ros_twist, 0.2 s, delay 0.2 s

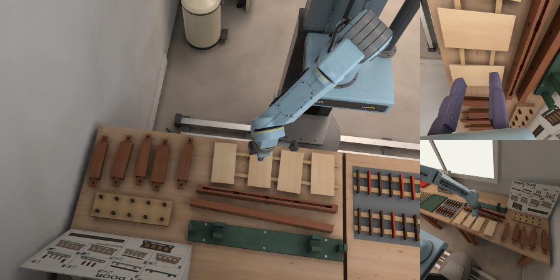R 479 -254 162, 5 0 -100, 95 31 4, 32. Base. Camera 942 -327 1287, -40 -8 -91, -14 99 -2

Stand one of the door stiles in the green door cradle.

twist: {linear: {x: 0.172, y: 0.067, z: -0.147}, angular: {x: 0.02, y: -0.02, z: -0.56}}
gripper: {position: 0.032}
cmd_vel: {linear: {x: 0.000, y: 0.000}, angular: {z: 0.00}}
